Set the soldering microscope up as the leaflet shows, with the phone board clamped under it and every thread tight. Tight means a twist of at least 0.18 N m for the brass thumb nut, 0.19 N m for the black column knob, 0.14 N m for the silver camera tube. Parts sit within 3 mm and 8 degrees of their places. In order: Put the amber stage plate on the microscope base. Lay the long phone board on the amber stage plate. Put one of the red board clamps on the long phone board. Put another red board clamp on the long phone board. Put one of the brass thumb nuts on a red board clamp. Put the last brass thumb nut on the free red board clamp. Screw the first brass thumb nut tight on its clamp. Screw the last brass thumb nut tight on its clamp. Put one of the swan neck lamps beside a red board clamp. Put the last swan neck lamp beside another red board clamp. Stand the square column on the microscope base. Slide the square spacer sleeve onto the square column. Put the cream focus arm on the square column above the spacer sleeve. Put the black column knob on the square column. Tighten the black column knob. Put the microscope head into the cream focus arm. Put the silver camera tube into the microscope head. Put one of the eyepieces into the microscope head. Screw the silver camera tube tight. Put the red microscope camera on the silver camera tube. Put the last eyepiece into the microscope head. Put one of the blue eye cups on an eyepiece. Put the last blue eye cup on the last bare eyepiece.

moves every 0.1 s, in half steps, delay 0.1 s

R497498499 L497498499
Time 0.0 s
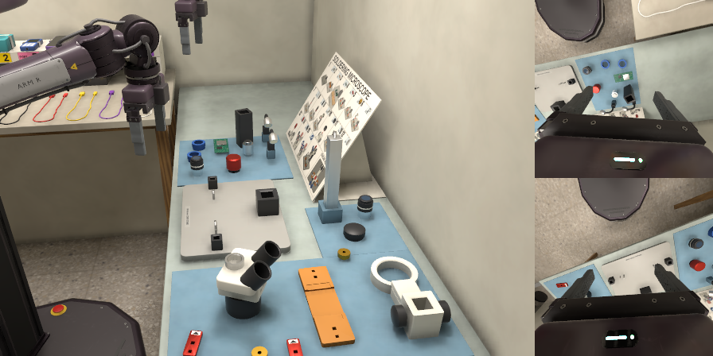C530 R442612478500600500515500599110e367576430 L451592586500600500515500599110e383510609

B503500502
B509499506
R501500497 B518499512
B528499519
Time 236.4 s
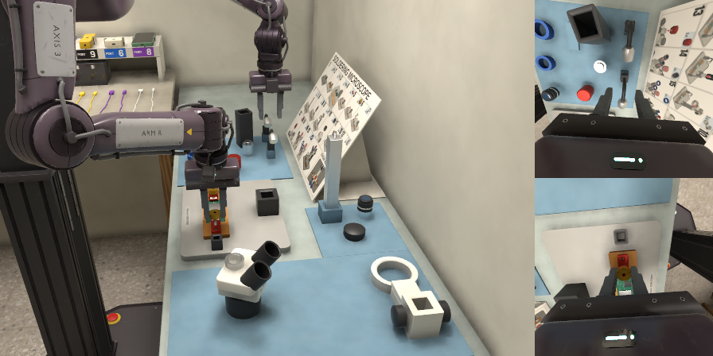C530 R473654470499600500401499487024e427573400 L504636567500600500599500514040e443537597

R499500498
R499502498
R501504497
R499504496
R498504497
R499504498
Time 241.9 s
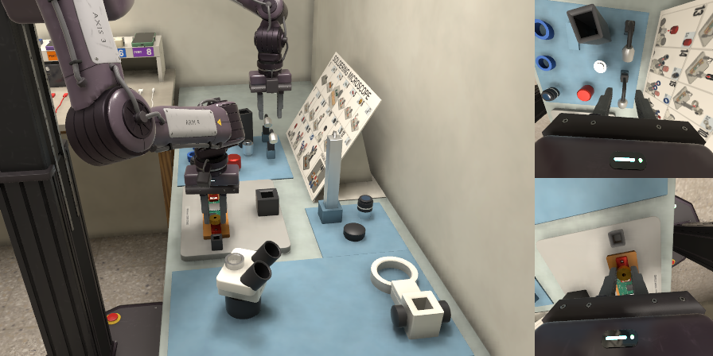C530 R473658470500600500400500505024e449569396 L504636567500600500599500514040e443537597

R501500497500532500500
R501500497500532500500
R501500497500530500500
R501500497500530500500
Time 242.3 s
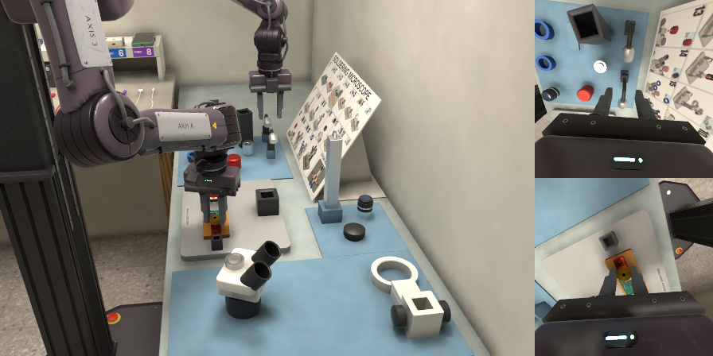C530 R473658470500600500403500526024e445570397 L504636567500600500599500514040e443537597

R501500497500532500500
R501500497499532498500
R501500497499530498500
R501500497500530500500
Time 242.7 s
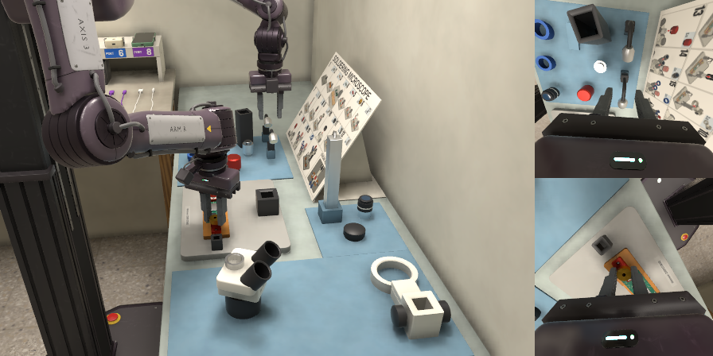C530 R473658470500600500412500547024e440571397 L504636567500600500599500514040e443537597

R501500497502530499500
R503500498501532497500
R503500498500532500500
R503500498500530500500
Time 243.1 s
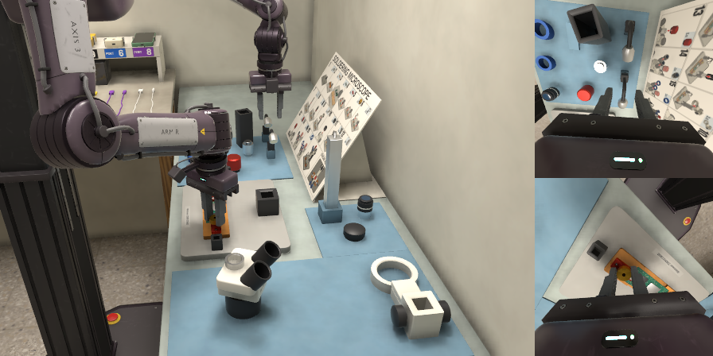C530 R473658470500600500425500566024e436572398 L504636567500600500599500514040e443537597

R502500496499530498500
R502498496499528498500
R502498496500518500500
hold
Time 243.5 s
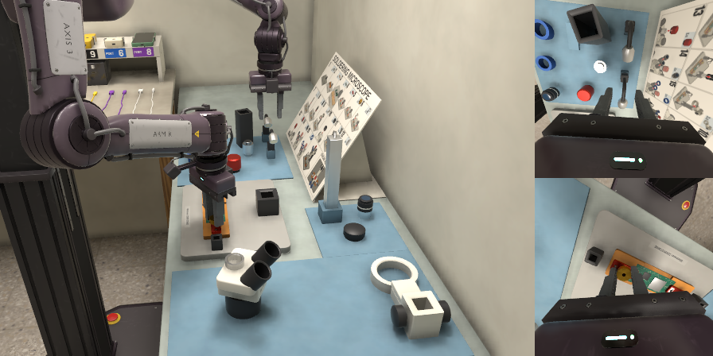C530 R472658470499600500439500579024e432572399 L504636567500600500599500514040e443537597

hold
R502498496499508498500
R503498498499536498500
R502500499499564498500
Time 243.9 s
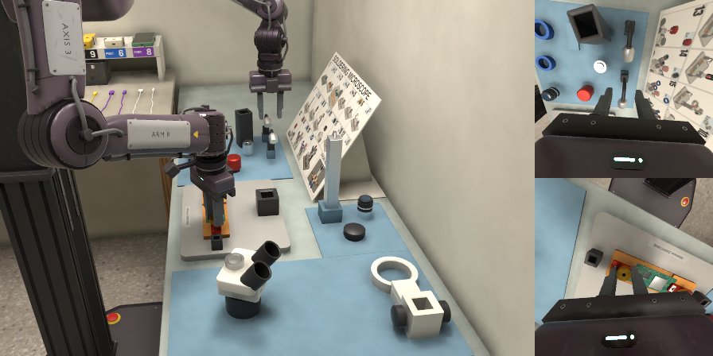C530 R472658470500600500455500589024e431573399 L504636567500600500599500514040e443537597

R502498499499576498500
R502496496502578499500
R502496496502578499500
R504496495499578498500
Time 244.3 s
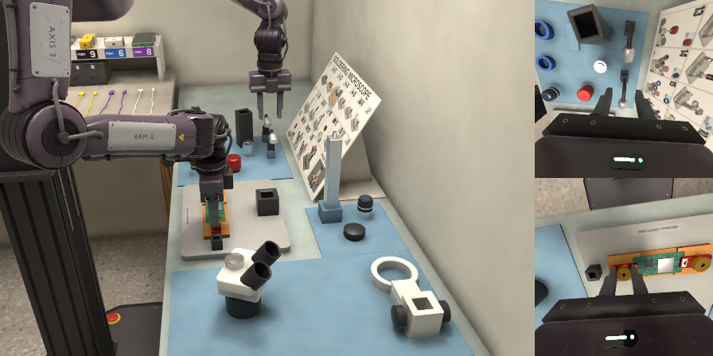C530 R472658470500600500505500600024e422573402 L504636567500600500599500514040e443537597

R505498497499578498500
R505498497500578500500
R505498497500578500500
R505498497499578498500
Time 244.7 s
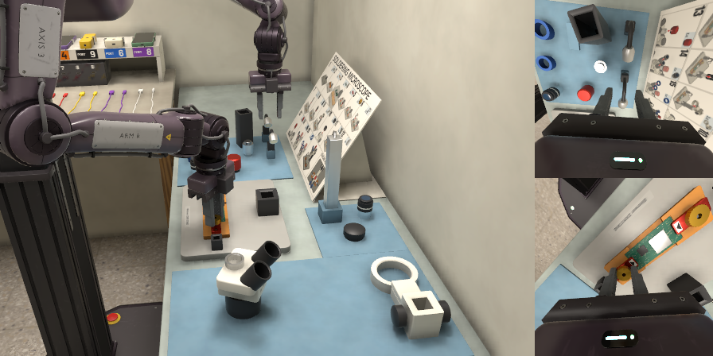C530 R472658471499600500561500580024e416573406 L504636567500600500599500514040e443537597

R505498497499578498500
R505498497500578500500
R507498496500578500500
R507498496499578498500
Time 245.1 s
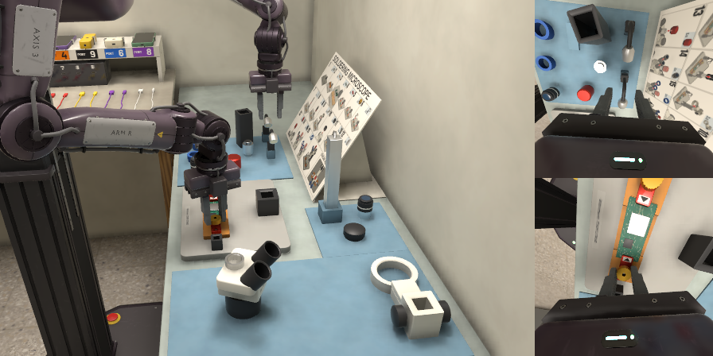C530 R473658471499600500597501524024e411573412 L504636567500600500599500514040e443537597

R507498496499580498500
R505496497501578497500
R505496497501578497500
R505496497499578498500
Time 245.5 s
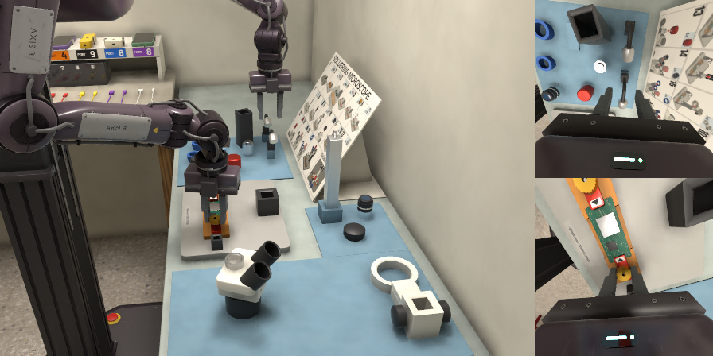C530 R473658471499600500596501472024e407573419 L504636567500600500599500514040e443537597

R504498495499578498500
R504498495501560497500
R504498495499534498500
R504498495499530498500
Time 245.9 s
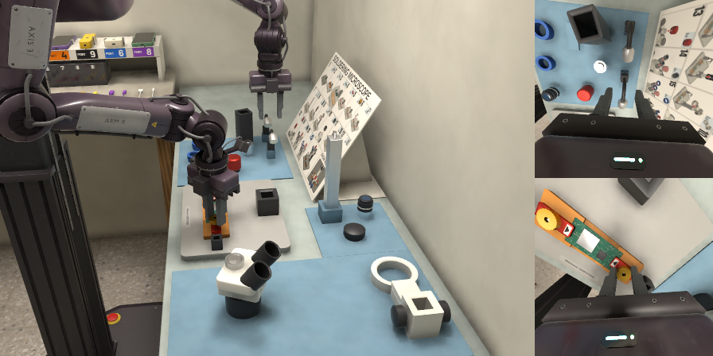C530 R473658471499600500573500432024e405572426 L504636567500600500599500514040e443537597

R504498495501524497500
R504498495499524498500
R504498495499520498500
hold
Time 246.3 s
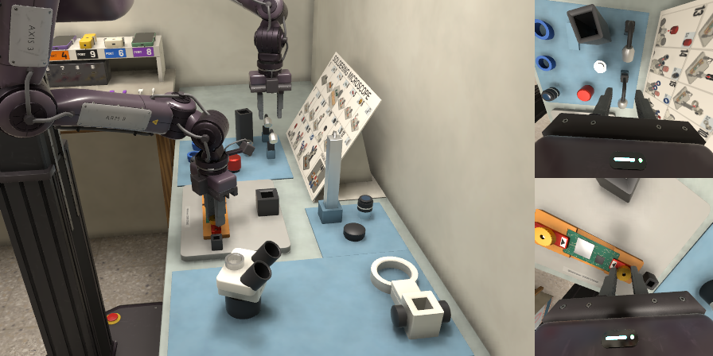C530 R473658471499600500561500421024e404572430 L504636567500600500599500514040e443537597

hold
R499500498500500500514
hold
hold
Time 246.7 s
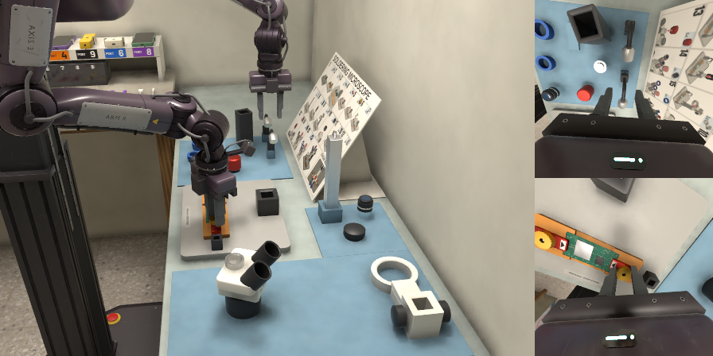C530 R473658470499600500561500420026e404572430 L504636567500600500599500514040e443537597

hold
hold
hold
hold
hold
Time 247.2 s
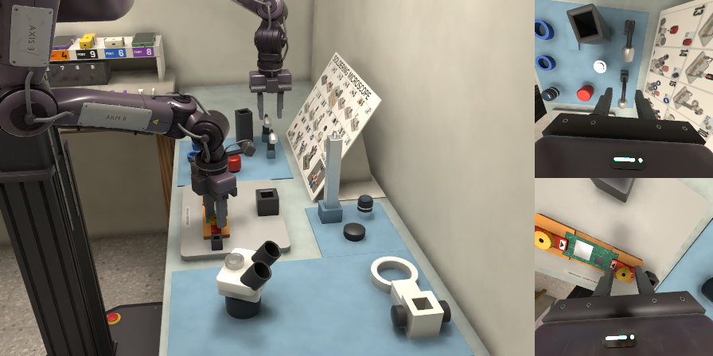C530 R473658471499600500561500421038e404572430 L504636567500600500599500514040e443537597

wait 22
Re507504488
Re512506468
Re516506456
Re517506457
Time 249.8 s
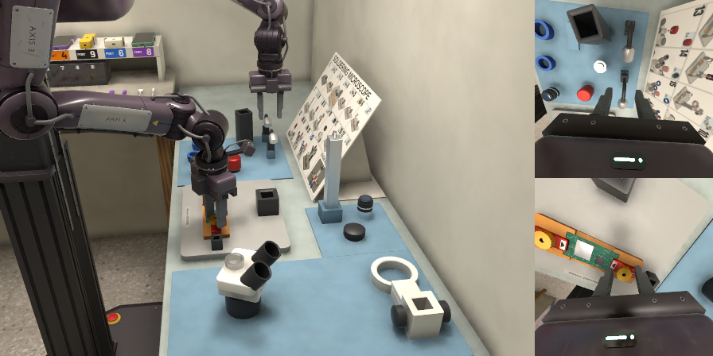C530 R473658471499600500561500421038e406573424 L504636567500600500599500514040e443537597

Re517504460
Re517502464
Re517502467
Re515502473
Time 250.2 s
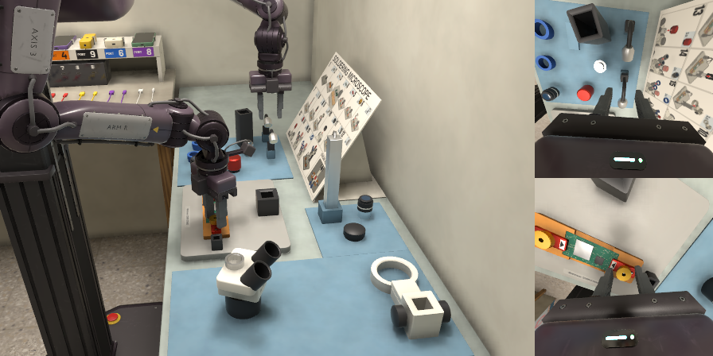C530 R473658471499600499561500421038e410573415 L504636567500600500599500514040e443537597

hold
hold
hold
R497500499500490500500
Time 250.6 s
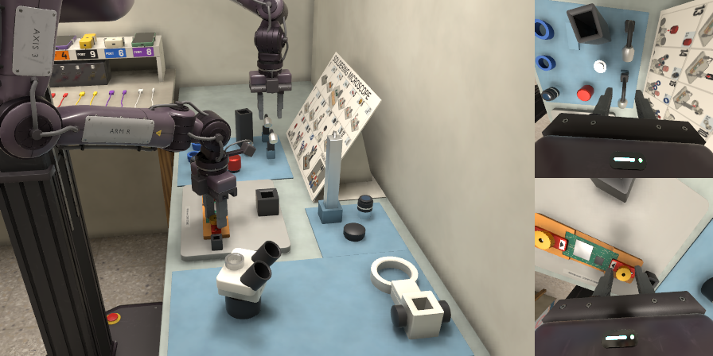C530 R473658470499600500561500421038e411573413 L504636567500600500599500514040e443537597

R499500498500466500500
R499498496500448500500
R498498497500442500500
R499500498500440500500
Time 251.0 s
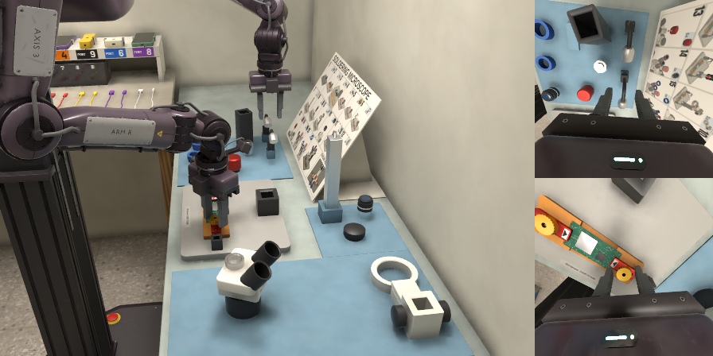C530 R473658470499600499584500446038e413573410 L504636567500600500599500514040e443537597

R499500498503440501500
R498498497501440502500
R499498498500440500500
R499500498502440499500
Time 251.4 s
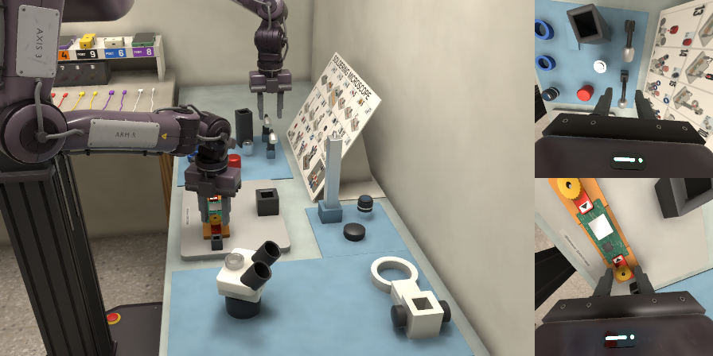C530 R473658470499600499599501484038e416573407 L504636567500600500599500514040e443537597

R498500497500442500500
R499498498500442500500
R499498498500442500500
R497500499501440502500
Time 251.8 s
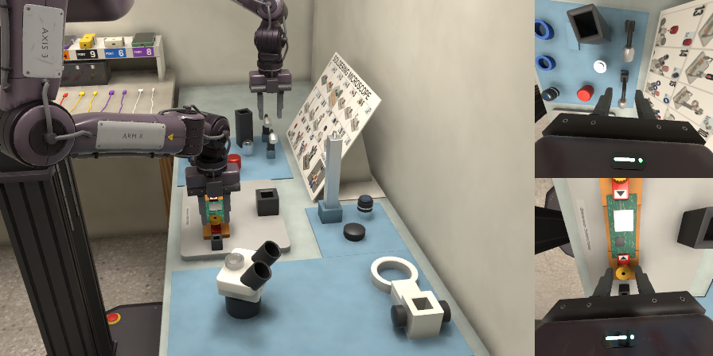C530 R473658470500600499595500530038e420573404 L504636567500600500599500514040e443537597

R499500498501440502500
R499500498500442500500
R499500498500442500500
R499500498500440500500
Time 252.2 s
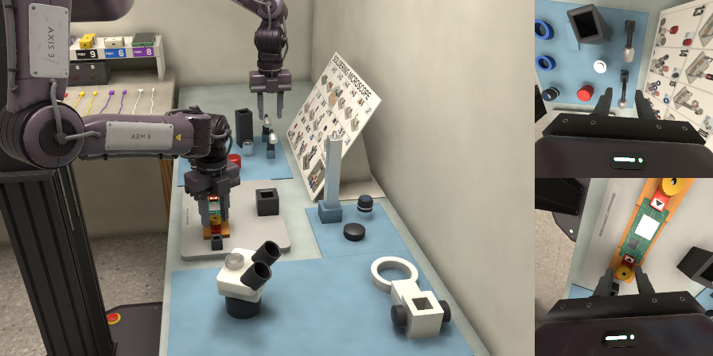C530 R473658470500600499572501570038e425573402 L504636567500600500599500514040e443537597

R499498498500440500500
R498498497501442502500
R499500498501442502500
R499500498500442500500
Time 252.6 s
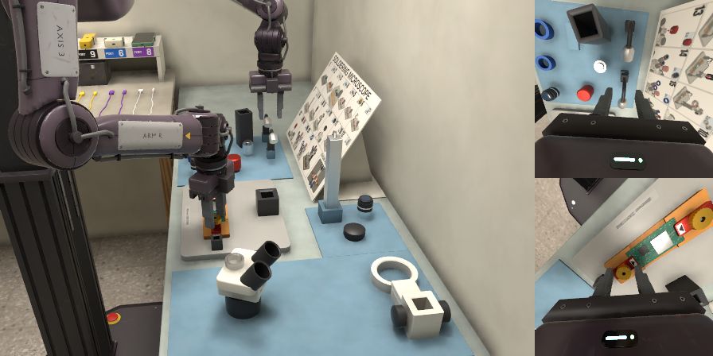C530 R473658470500600499527501596038e430573400 L504636567500600500599500514040e443537597

R499498498500442500500
R499500498500440500500
R499500498500440500500
R497500499500442500500
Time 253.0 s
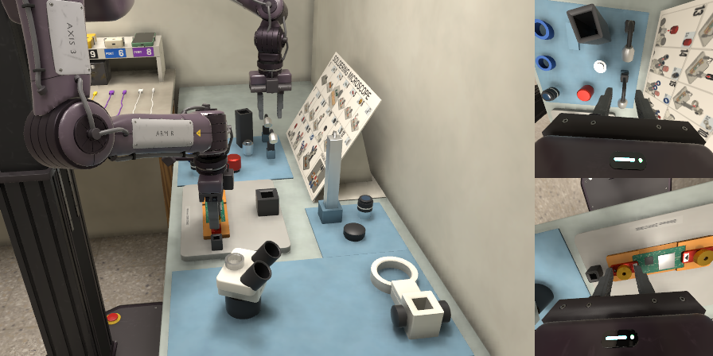C530 R473658470501600499481501598038e437572398 L504636567500600500599500514040e443537597

R497500499501442502500
R499498498501440502500
R499498498500450500500
R499500498500476500500
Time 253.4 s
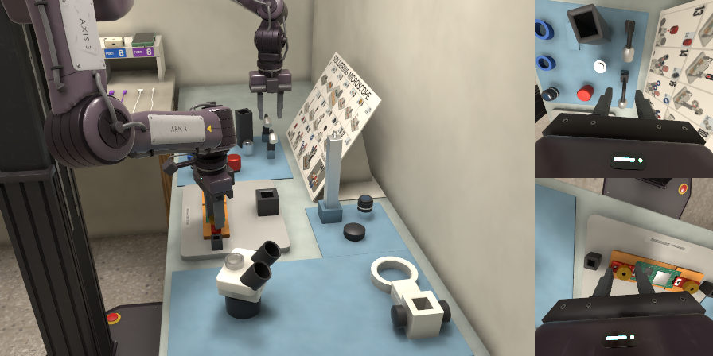C530 R473658470501600500441501581038e444570397 L504636567500600500599500514040e443537597

R499500498500494500500
hold
hold
hold
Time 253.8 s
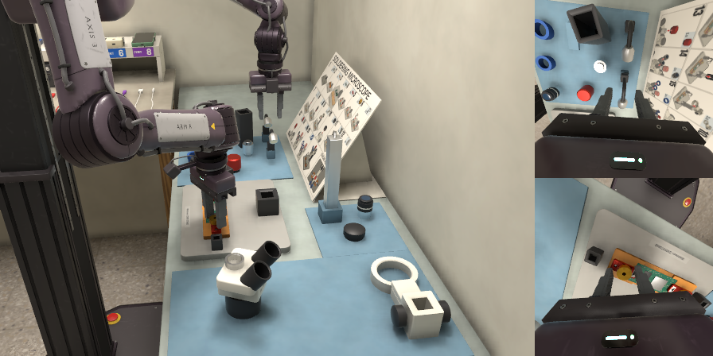C530 R473658470501600500439501579038e445570397 L504636567500600500599500514040e443537597

hold
hold
R497500499502500499493
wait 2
R498498497500500500493
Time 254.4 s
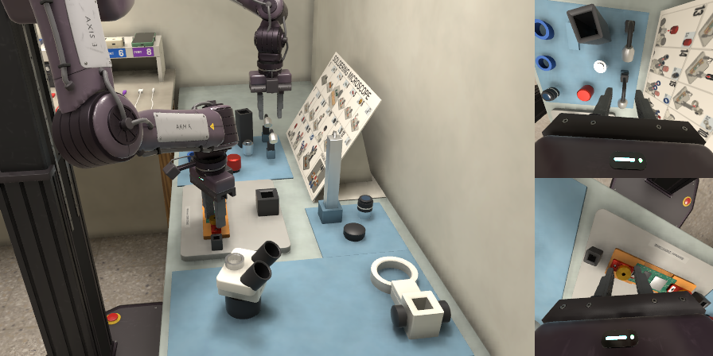C530 R473658470501600500439501579028e445570396 L504636567500600500599500514040e443537597

R498498497500500500493
R499500498500500500493
R499500498500500500493
hold
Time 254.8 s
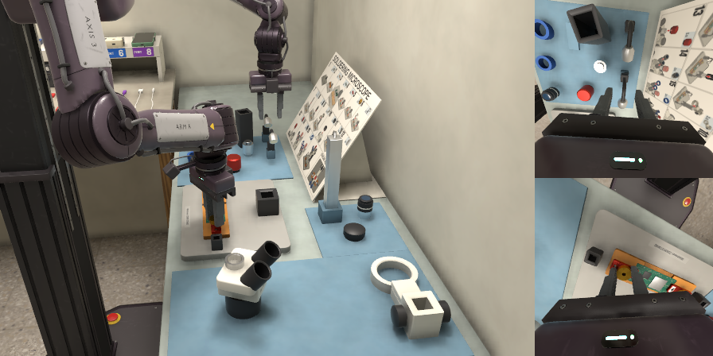C530 R473658470501600500439501579024e445570396 L504636567500600500599500514040e443537597

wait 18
R499500498500514500500
R499500498500544500500
R500500500500568500500
R499498498500576500500
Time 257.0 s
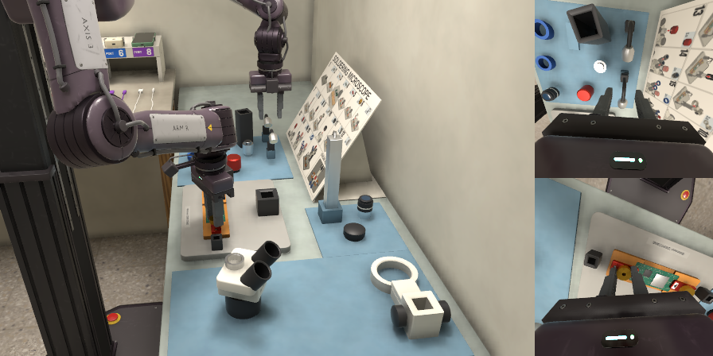C530 R473658470501600500458501591024e439571397 L504636567500600500599500514040e443537597

R499498498500576500500
R499498498500576500500
R499498498500578500500
R499498498500576500500
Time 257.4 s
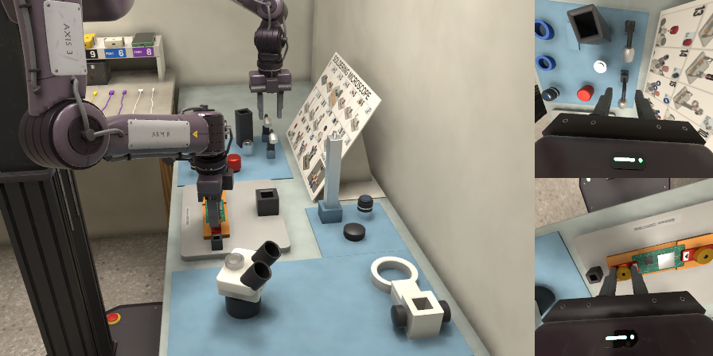C530 R473658470500600499524501597024e429573400 L504636567500600500599500514040e443537597

R499498498500576500500
R499498498500576500500
R499498498500576500500
R499498498500576500500
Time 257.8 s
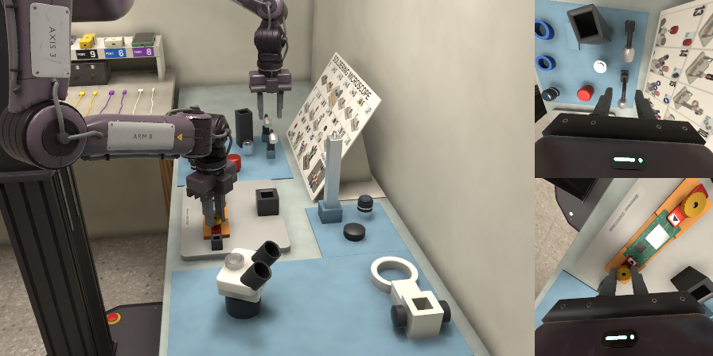C530 R473658470500600499575501567024e421573403 L504636567500600500599500514040e443537597

R499498498500576500500
R501498497500576500500
R501498497500576500500
R501498497500576500500
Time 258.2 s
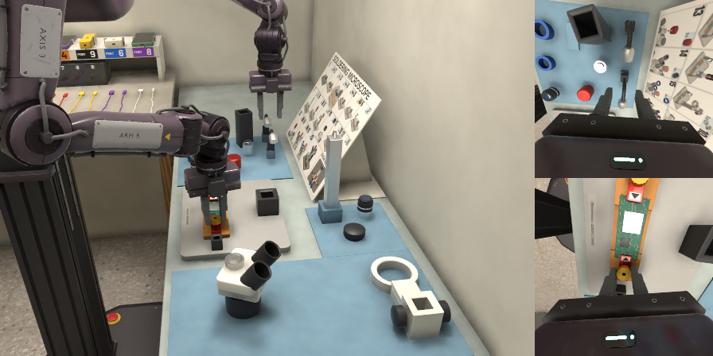C530 R473658470500600499598501520024e415573408 L504636567500600500599500514040e443537597

R499498498500576500500
R499498498500576500500
R499498498500576500500
R499498498500576500500
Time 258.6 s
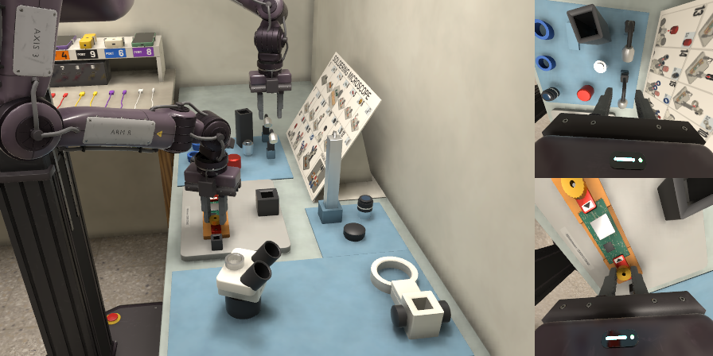C530 R473658470499600500589501455024e410573414 L504636567500600500599500514040e443537597

R499498498500576500500
R499498498500564500500
R499498498500534500500
hold
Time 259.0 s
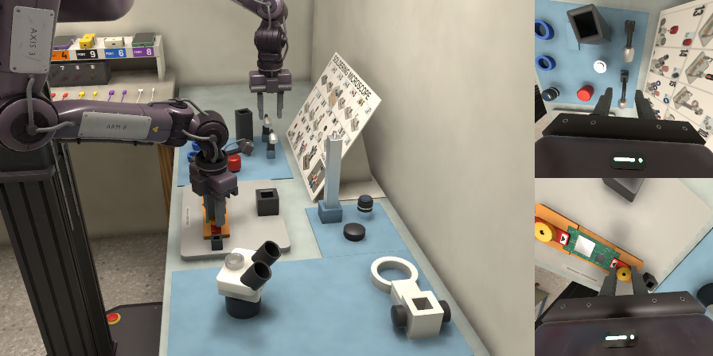C530 R473658470499600500561501421024e407573420 L504636567500600500599500514040e443537597

hold
R499500498500500500514
hold
hold
hold
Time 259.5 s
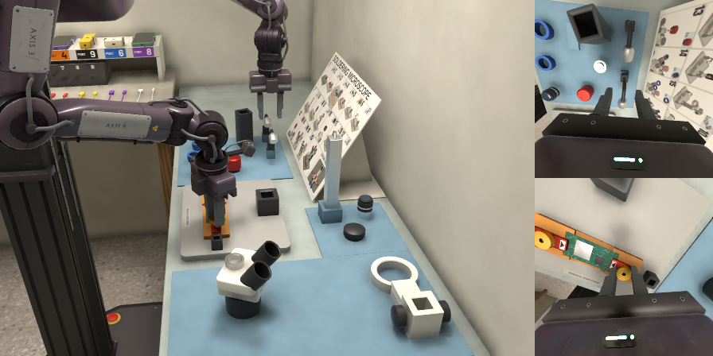C530 R473658470499600500560501420026e407573420 L504636567500600500599500514040e443537597

hold
hold
hold
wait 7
R499498498500490500500
